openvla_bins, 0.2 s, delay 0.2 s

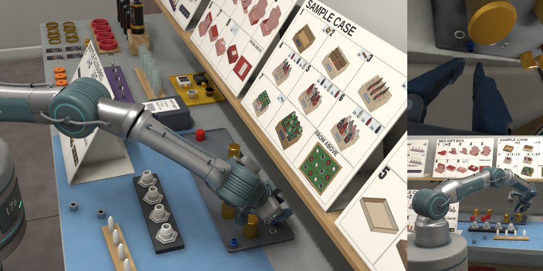R 192 176 1239, 48 28 83, -46 -72 51, 22. Base. Camera 881, 2 -84 -54

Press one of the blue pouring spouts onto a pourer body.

128 135 132 128 128 128 64 128 128 128
